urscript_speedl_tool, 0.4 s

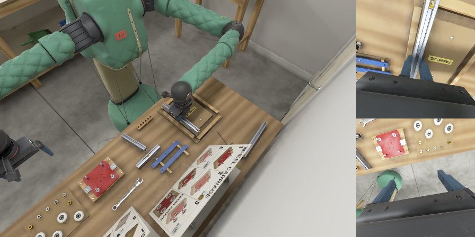R -481 697 210, 0 100 0, -67 0 -74, 110. L 26 904 522, 1 100 -2, 68 0 73, 20. Base. Camera 974, 1 87 49, 100 -2 0

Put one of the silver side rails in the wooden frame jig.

speedl(in_tool([0.000, 0.000, 0.000, 0.00, 0.00, 0.00]), a=5) # right
rq_move(0) # right
speedl(in_tool([0.002, 0.000, 0.022, 0.00, -0.02, 0.00]), a=5) # left
rq_move(228) # left
set_base([0.000, 0.000, 0.000])
